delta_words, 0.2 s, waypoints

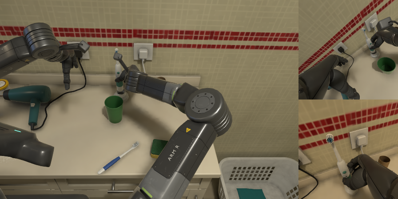R -99 634 771, -62 69 38, 52 0 85, 22, tips 15 28 125, 21 66 126, 4 65 125, -12 59 122, -28 61 109. L -253 518 636, 0 100 0, 2 0 -100, 96, tips 15 12 123, 21 -106 124, 4 -106 125, -13 -107 122, -28 -104 102. Camera 759, 3 70 71, 100 -4 0

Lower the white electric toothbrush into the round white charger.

R right 1 down 3 tipaway 0 close 15t502513496i499490497m500496499r500500500l500500500 L down 1 near 1
